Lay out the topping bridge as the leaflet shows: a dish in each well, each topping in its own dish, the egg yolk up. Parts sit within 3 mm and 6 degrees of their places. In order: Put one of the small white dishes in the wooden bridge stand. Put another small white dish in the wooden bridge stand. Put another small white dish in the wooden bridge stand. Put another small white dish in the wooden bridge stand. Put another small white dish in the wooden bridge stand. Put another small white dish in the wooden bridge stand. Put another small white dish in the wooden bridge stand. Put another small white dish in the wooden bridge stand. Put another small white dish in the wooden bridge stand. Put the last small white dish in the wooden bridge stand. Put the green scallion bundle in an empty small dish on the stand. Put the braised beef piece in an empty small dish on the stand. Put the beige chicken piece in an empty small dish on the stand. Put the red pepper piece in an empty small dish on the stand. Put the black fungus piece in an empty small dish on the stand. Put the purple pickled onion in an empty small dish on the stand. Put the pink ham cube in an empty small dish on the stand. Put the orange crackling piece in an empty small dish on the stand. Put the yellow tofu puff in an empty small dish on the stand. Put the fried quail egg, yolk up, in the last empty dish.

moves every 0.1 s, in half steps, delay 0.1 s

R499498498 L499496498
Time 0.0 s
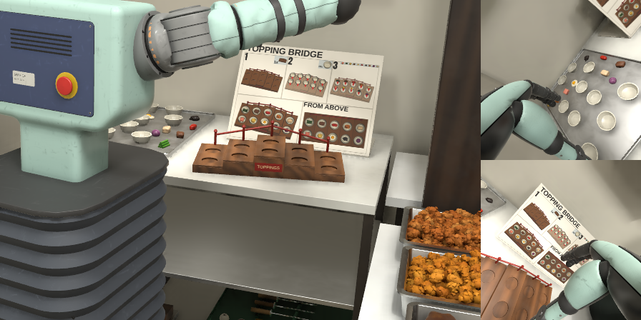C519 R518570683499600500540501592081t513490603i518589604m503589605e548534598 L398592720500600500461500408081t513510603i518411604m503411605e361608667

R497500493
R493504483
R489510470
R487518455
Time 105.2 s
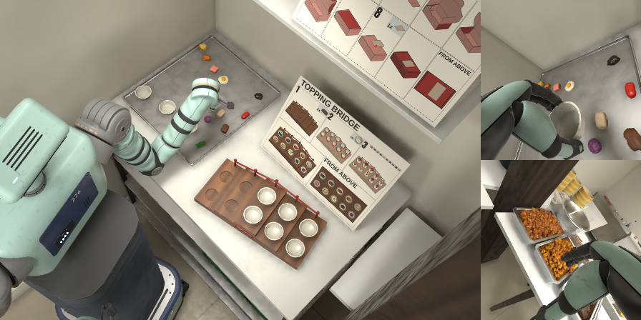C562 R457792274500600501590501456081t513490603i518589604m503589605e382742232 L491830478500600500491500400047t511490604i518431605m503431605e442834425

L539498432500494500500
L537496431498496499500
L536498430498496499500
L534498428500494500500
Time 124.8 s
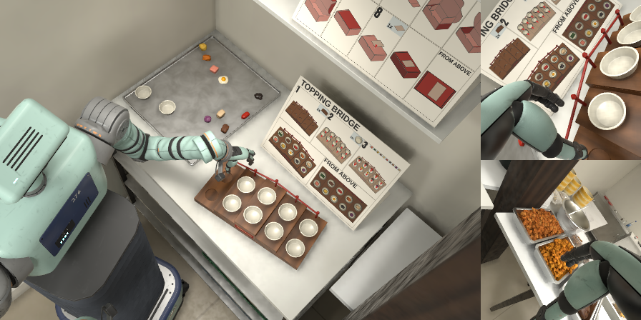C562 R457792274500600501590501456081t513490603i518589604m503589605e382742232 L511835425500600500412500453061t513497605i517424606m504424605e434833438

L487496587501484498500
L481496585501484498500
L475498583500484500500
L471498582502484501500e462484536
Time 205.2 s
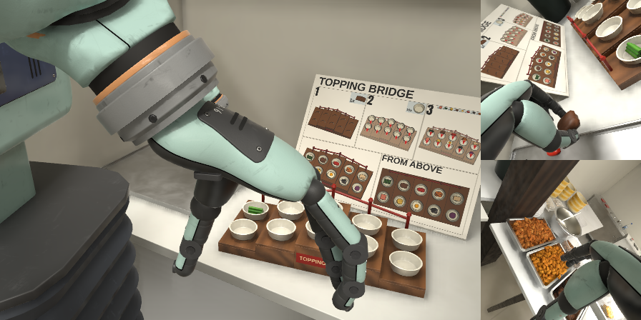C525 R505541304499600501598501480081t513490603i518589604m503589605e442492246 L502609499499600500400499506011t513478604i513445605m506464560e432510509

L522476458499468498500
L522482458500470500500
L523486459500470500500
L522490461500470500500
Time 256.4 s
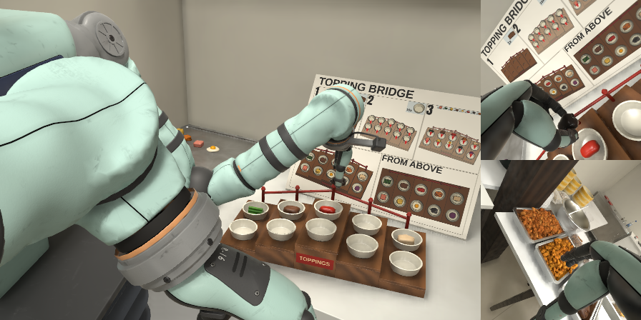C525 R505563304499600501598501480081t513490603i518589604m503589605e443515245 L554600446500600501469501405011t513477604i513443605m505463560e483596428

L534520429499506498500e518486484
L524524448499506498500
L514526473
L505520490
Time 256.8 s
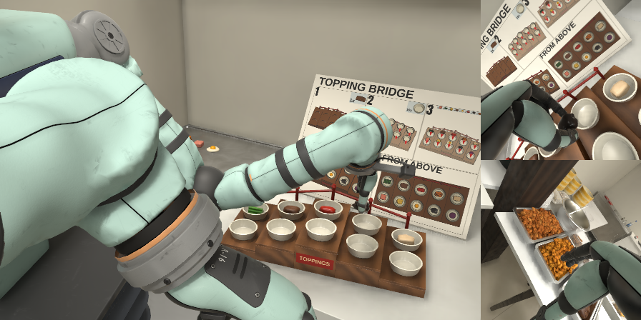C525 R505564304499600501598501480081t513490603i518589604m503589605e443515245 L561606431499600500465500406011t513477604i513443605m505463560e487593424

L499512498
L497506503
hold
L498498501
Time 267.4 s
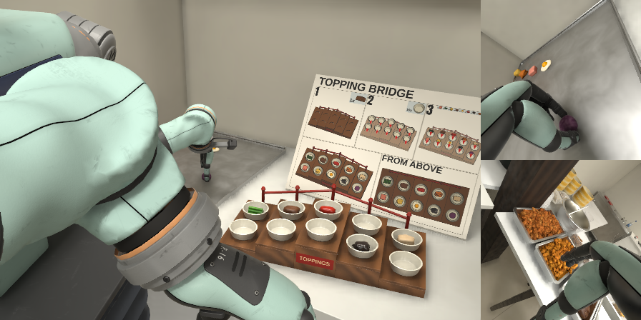C525 R505563304499600501598501480081t513490603i518589604m503589605e443515245 L482629511500600500505500400013t513480605i513444605m505464562e416602456

Lm500500498
hold
L498494501
L498488501
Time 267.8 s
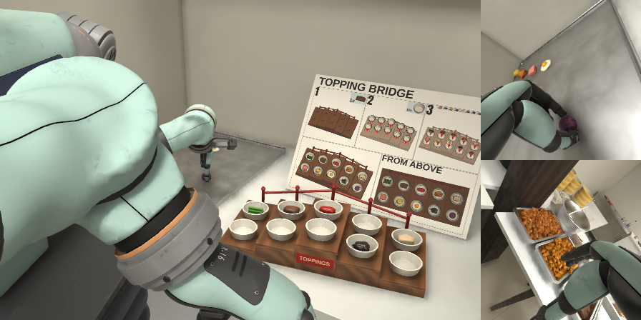C525 R505563304499600501598501480081t513490603i518589604m503589605e443515245 L481629511500600500505500400012t513479604i513444605m505463560e416602456

L500484500
L499482498
hold
L500494500
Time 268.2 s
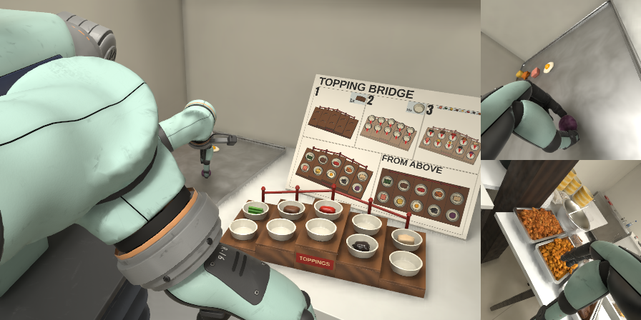C525 R505563304499600501598501480081t513490603i518589604m503589605e443515245 L481626511500600500505500400012t513479604i513444605m505463560e417602456

hold
hold
L497492500
L497484500
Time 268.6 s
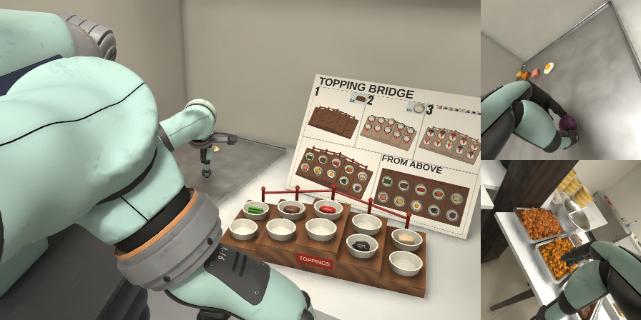C525 R505563304499600501598501480081t513490603i518589604m503589605e443515245 L482626511500600500505500400012t513479604i513444605m505463560e418602456

L498476501
L498468501e511502504
L500458500
L506452500
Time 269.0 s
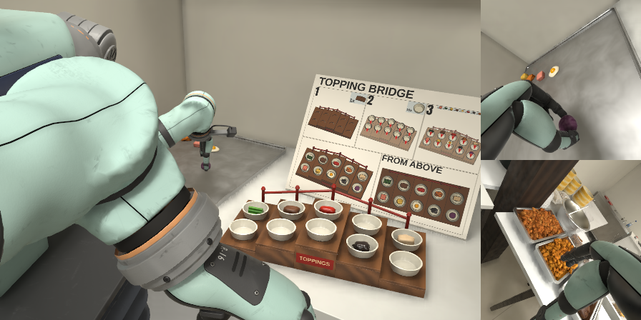C525 R505564304499600501598501480081t513490603i518589604m503589605e443515245 L481620511500600500505500400012t513479604i513444605m505463560e419603456

L520450499500502500500
L536450496500504500500e562508508
L550452494501504502500
L563454491501506502500
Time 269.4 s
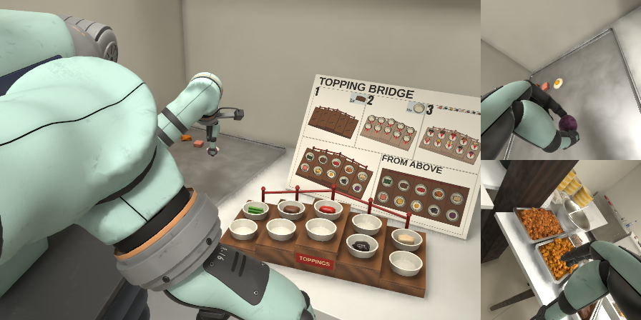C525 R505564304499600501598501480081t513490603i518589604m503589605e443515245 L487610510501600500503500400012t513479604i513444605m505463560e430604457

L572460486500508500500
L575466481500508500500e582492501
L576472478500508500500
L575480474500508500500
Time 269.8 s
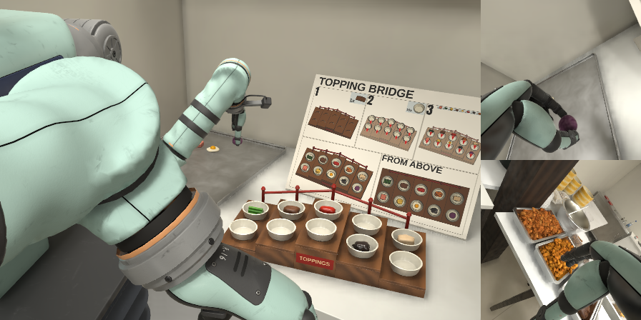C525 R505564304499600501598501480081t513490603i518589604m503589605e443515245 L504602507500600500498500400012t513479604i513444605m505463560e449604457

L574486469502508499500e556488495
L572490468500508497500
L571494463499508498500e546486492
L570496459500508500500
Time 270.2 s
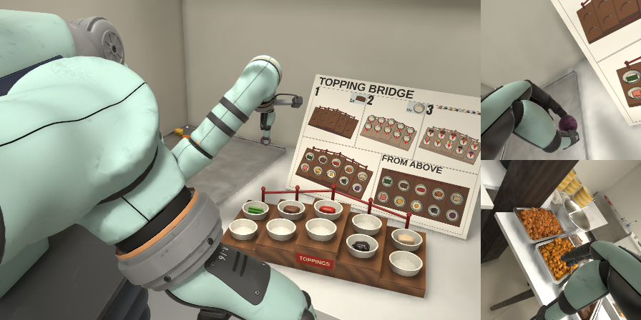C525 R505563304499600501598501480081t513490603i518589604m503589605e443515245 L521600500500600500492500400012t513479604i513444605m505463560e463601456

L569496455500508497500
L568498450500508497500e541486486
L564498449500506500500
L560496447499506498500
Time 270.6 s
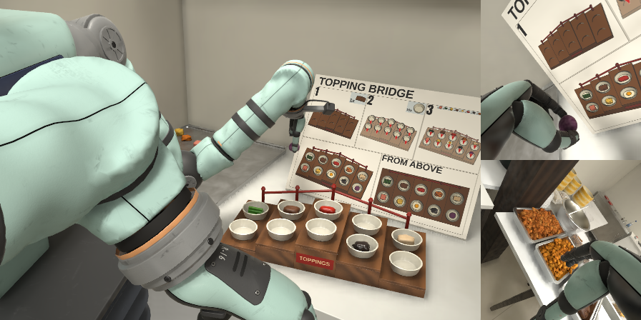C525 R505564304499600501598501480081t513490603i518589604m503589605e443515245 L537600489500600500486500401012t513479604i513444605m505463560e473598453

L559496442499508498500
L556496439499508498500e534484482
L552496438500508497500
L551496436500508497500
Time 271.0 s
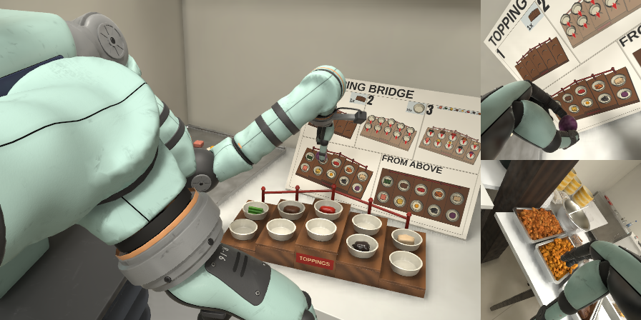C525 R505564304499600501598501480081t513490603i518589604m503589605e443515245 L551600476500600500481500402012t513479604i513444605m505463560e482595447

L549498435499506498500
L547500432500506500500
L543500430500508500500
L539500428499508498500e526480472
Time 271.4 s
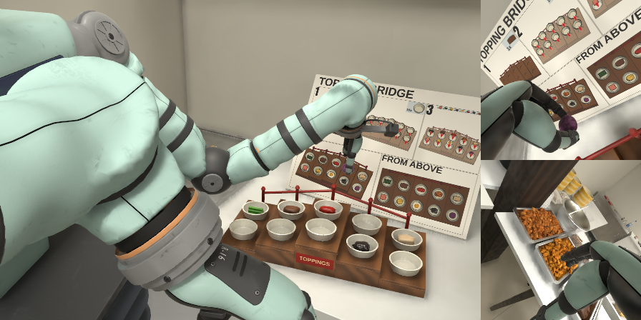C525 R505563304499600501598501480081t513490603i518589604m503589605e443515245 L562600461499600501476500403012t513479604i513444605m505463560e489591440

L537504426499506498500
L535508426499506498500
L530510424499506498500
L528512424499506498500
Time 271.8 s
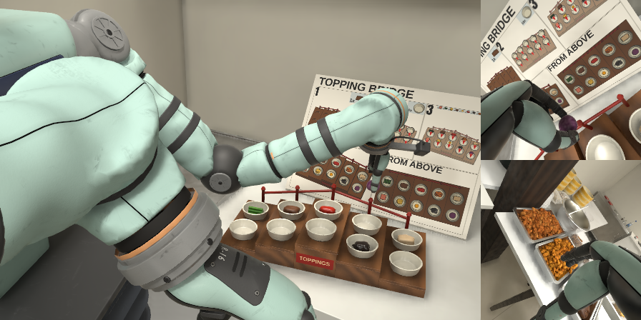C525 R505563304499600501598501480081t513490603i518589604m503589605e443515245 L571602444500600500471500404012t513479604i513444605m505463560e495586433

L525514424499508498500
L522518424499508498500e518480475
L519524426499506498500
L515530435499504498500
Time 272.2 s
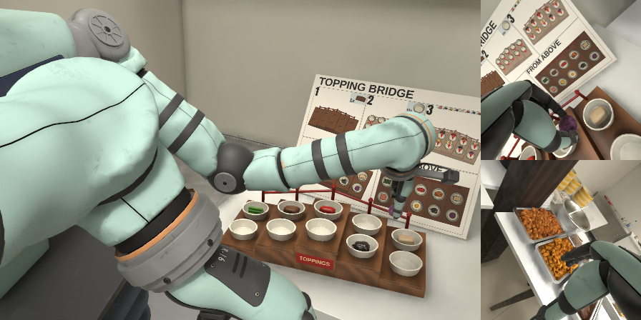C525 R505564304499600501598501480081t513490603i518589604m503589605e443515245 L577606427500600500466500406012t513479604i513444605m505463560e498582425

L508530459
L501528486500502500500
L499522498
L498512501
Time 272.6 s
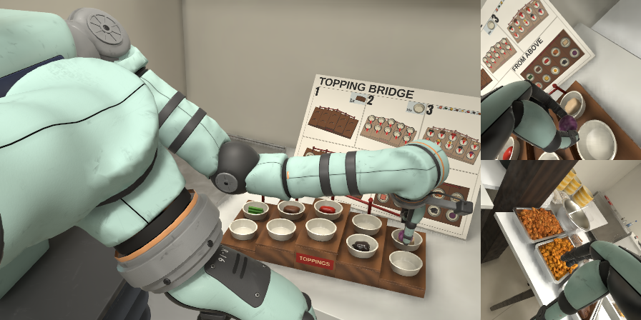C525 R505564304499600501598501480081t513490603i518589604m503589605e443515245 L579614419500600501465501406012t513479604i513444605m505463560e500580421

L498504504
hold
hold
L498496501499500498500
hold
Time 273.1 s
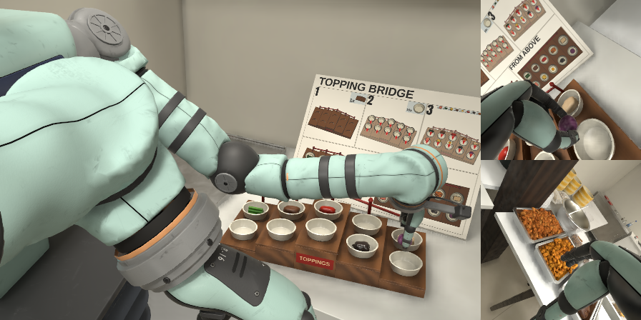C525 R505563304499600501598501480081t513490603i518589604m503589605e443515245 L579615419500600500465500407012t513479604i513444605m505463560e500580422

L497498500
L496498495
L495498491
L497500487
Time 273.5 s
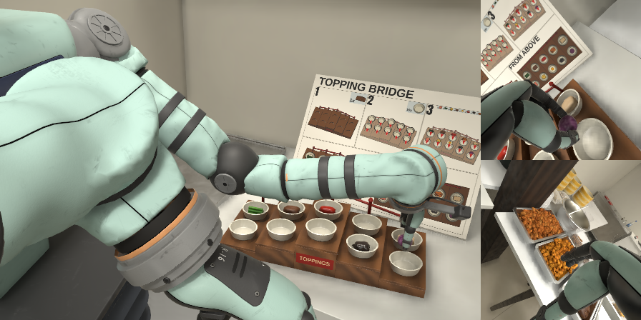C525 R505563304499600501598501480081t513490603i518589604m503589605e443515245 L579615418501600500465500406012t513479604i513444605m505463560e499580421

L496504485
L496508485
L495510488
L496510493
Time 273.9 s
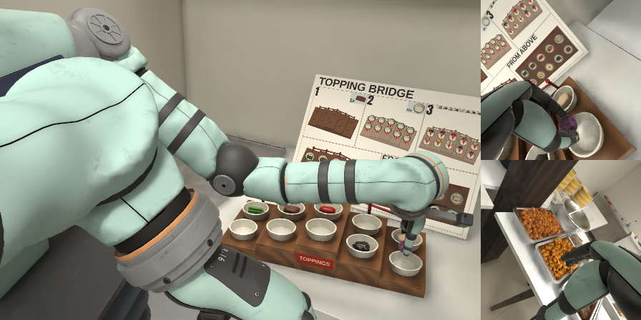C525 R505564304499600501598501480081t513490603i518589604m503589605e443515245 L578617415500600500465500406012t513479604i513445605m505463560e499580419

L496512495
L497512497
L497510500
L498508501
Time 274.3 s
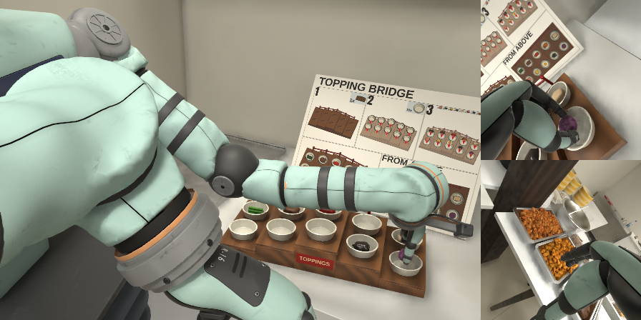C525 R505564304499600501598501480081t513490603i518589604m503589605e443515245 L578620413501600500465500406012t513479604i513445605m505463560e499580419

L498508501
L497504503
L498502504
hold
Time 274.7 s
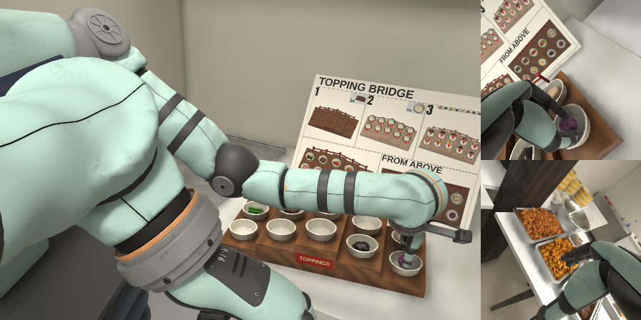C525 R505564304499600501598501480081t513490603i518589604m503589605e443515245 L578622413501600500465500406012t513479604i513445605m505463560e499580419

hold
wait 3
L495496504
hold
hold
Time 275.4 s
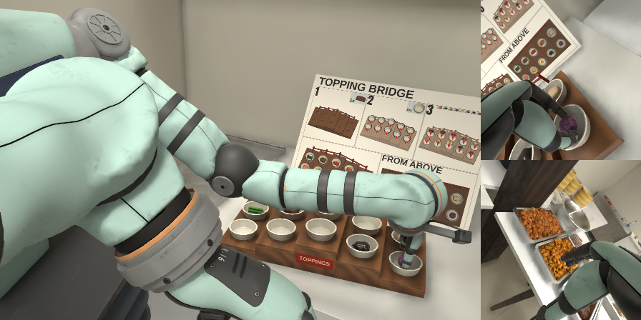C525 R505564304499600501598501480081t513490603i518589604m503589605e443515245 L578622413501600500465500406012t513479604i513445605m505463560e499580419

hold
L500496500
hold
L498498501
hold
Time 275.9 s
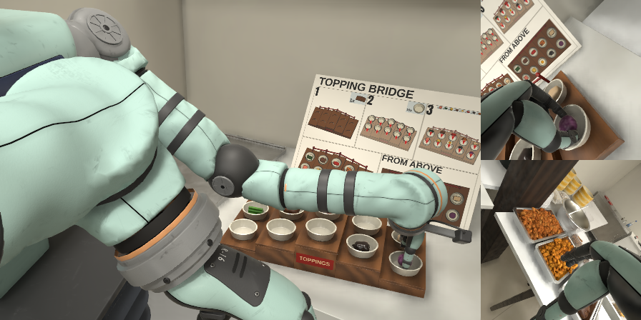C525 R505564304499600501598501480081t513490603i518589604m503589605e443515245 L578622413501600500465500407012t513479604i513445605m505463560e499580419

hold
Li500502500
Lt500499500i500501500
Lt500501500i500499500
Lt500502500i500499500
